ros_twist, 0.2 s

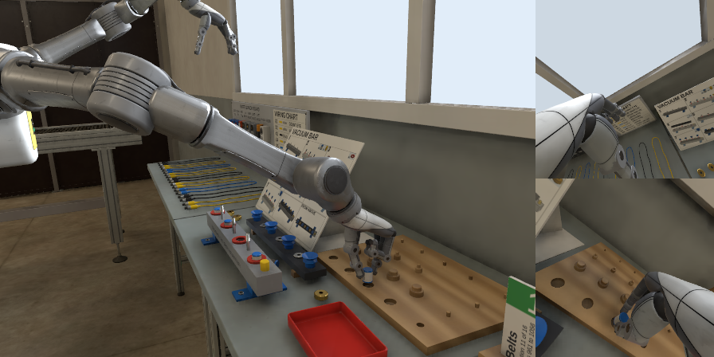R 638 -716 34, 0 0 -100, 98 -20 0, 7, tips 16 34 134, 17 65 135, 7 49 68, -12 46 60. L 674 -30 506, 0 0 -100, -100 0 0, 104, tips 9 10 133, 25 -112 135, 6 -113 135, -11 -113 131. Camera 85 -1242 415, 51 82 -24, 84 -54 -5

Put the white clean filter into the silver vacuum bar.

right_twist: {linear: {x: -0.001, y: -0.002, z: 0.026}, angular: {x: 0.00, y: 0.00, z: 0.00}}
right_gripper: {position: 0.000}
right_thumb: {thumb_x: 0.000, thumb_y: 0.000, thumb_z: 0.000}
right_index: {index_x: 0.000, index_y: 0.000, index_z: 0.000}
right_middle: {middle_x: 0.000, middle_y: 0.000, middle_z: 0.000}
right_ring: {ring_x: 0.000, ring_y: 0.000, ring_z: 0.000}
left_twist: {linear: {x: 0.000, y: 0.000, z: 0.000}, angular: {x: 0.00, y: 0.00, z: 0.00}}
left_gripper: {position: 0.104}
left_thumb: {thumb_x: 0.000, thumb_y: 0.000, thumb_z: 0.000}
left_index: {index_x: 0.000, index_y: 0.000, index_z: 0.000}
left_middle: {middle_x: 0.000, middle_y: 0.000, middle_z: 0.000}
left_ring: {ring_x: 0.000, ring_y: 0.000, ring_z: 0.000}
